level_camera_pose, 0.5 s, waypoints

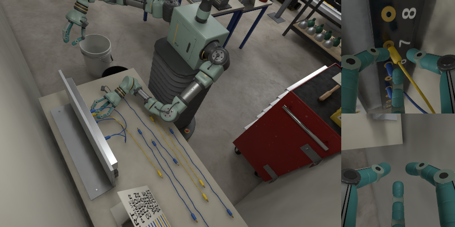R -366 726 840, -33 77 -54, -93 -37 4, 26, tips 0 -21 147, 18 11 147, -18 11 146. L -206 945 567, -65 35 -67, -15 81 57, 30, tips 0 23 146, 20 -11 146, -20 -12 147. Base. Camera 1018, 17 83 54, 98 -20 0
R409681460467577446407463504026t500500500i500500500m500500500 L448736392435535433485581557030t500500500i500500500m500500500 B500500500

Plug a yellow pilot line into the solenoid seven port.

R408682460467577446407463504027m499500500 L449736391434534433485581557020t500495500i496502500m504503500
